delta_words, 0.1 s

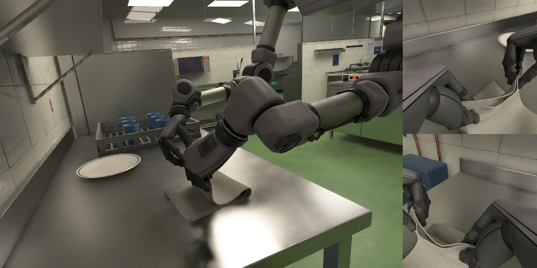R -69 230 596, 37 86 -36, -82 11 -57, 0, tips 15 31 123, 20 45 124, 5 45 125, -11 47 122, -28 48 109. L -16 230 497, 1 86 51, 98 -10 16, 0, tips 14 -37 126, 21 -52 126, 5 -51 126, -11 -47 121, -28 -48 110. Base. Camera 320, -2 25 97, 100 10 0

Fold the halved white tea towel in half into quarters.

R right 14 up 21 away 6 tipnear 1 ccw 1 tipleft 1t503529488i499484492m500492495r500500500l500501500 L right 14 up 21 away 6 cw 2 tipleft 2 open 1t505461480i498523489m500511494r500504498l500499500
